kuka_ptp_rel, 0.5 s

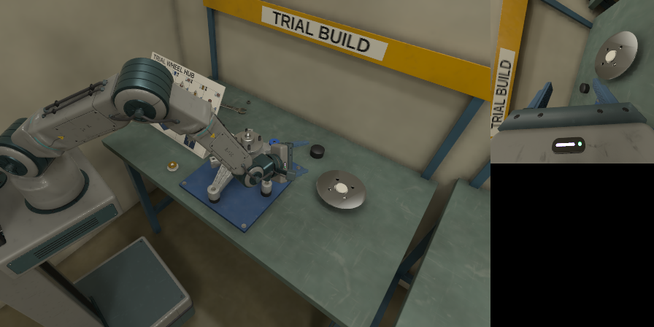R joints 50 56 13 97 -41 -45 -107, 675 -375 207, 95 -15 -29, -33 -41 -85, 80. Torso joints 606. Base. Camera 95 -734 882, 46 50 -73, 74 -67 1

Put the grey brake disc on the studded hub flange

PTP_REL {A1 1.57, A2 12.85, A3 4.47, A4 -9.83, A5 14.73, A6 -1.40, A7 9.79}
